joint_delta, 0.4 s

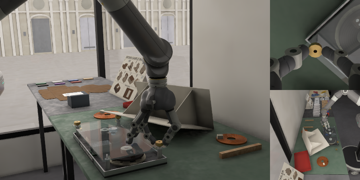R joints 19 51 15 93 -31 44 -146, 646 -81 937, 1 0 -100, -77 64 -1, 22, tips 0 -23 176, 30 96 176, 0 22 178, -30 103 174. Torso joints 897. Base. Camera 301 -994 1292, 28 94 -19, 96 -29 -4

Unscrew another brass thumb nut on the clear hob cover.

R500503502497495507485485t500507498i500499500m500488496r500504498 B500500500
